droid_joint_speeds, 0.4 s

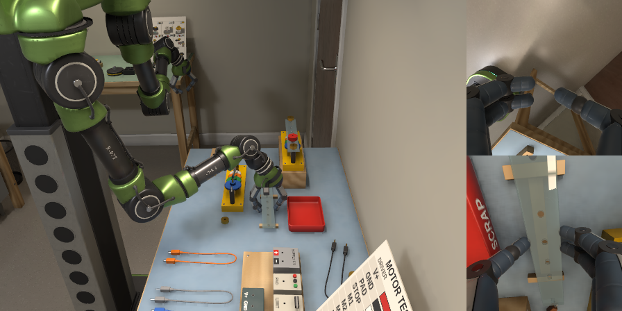R joints -38 9 93 -24 -71 -141, 490 54 21, -2 1 -100, -100 -1 2, 36, tips 0 -26 145, 12 26 146, -12 27 147. L joints 95 22 94 35 -95 127, 100 759 142, 0 0 -100, 85 53 0, 22, tips 0 20 130, 12 -19 130, -12 -19 131. Torso joints 596. Base. Camera 499 -1005 851, -9 85 -51, 100 7 -5

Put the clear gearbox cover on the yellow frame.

[0.00, 0.00, 0.00, -0.04, -0.04, 0.07, 0.84, 0.000, 0.000, 0.000, 0.000, 0.000, 0.000, 0.000, 0.000, 0.000, 0.00, 0.00, 0.00, 0.00, 0.00, 0.00, 0.82, 0.000, 0.000, 0.000, 0.000, 0.000, 0.000, 0.000, 0.000, 0.000, 0.000, 0.000, 0.000, 0.000]
